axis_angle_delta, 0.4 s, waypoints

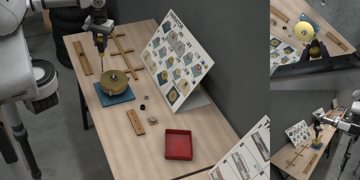R 534 271 1093, 0 0 -100, -77 64 0, 31. Base. Camera 248 -831 1982, 26 64 -72, 93 -36 3

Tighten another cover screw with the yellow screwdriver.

position: 0.2 -0.1 -0.6; rotation: 0.00 0.00 1.00 42.6; gripper: 0.0
base: 0.0 0.0 0.0
